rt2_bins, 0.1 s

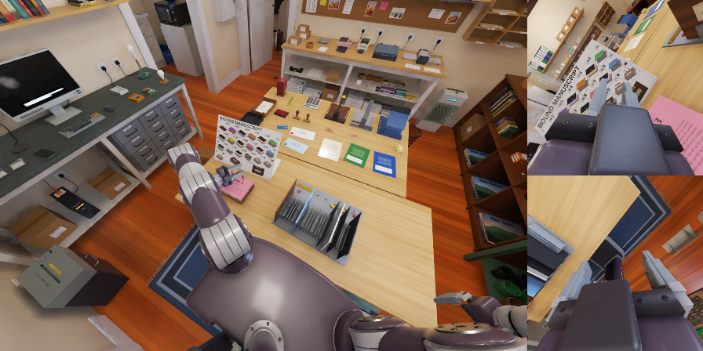R 255 -417 307, 1 -1 -100, -56 -83 0, 94. L 424 457 184, 93 -37 -9, -26 -43 -86, 30. Base. Head 33 54. Camera 3 42 915, 50 32 -81, 54 -84 0

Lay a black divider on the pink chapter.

0 128 128 128 128 128 128 0 145 114 129 116 146 142 175 128 128 128 128 128
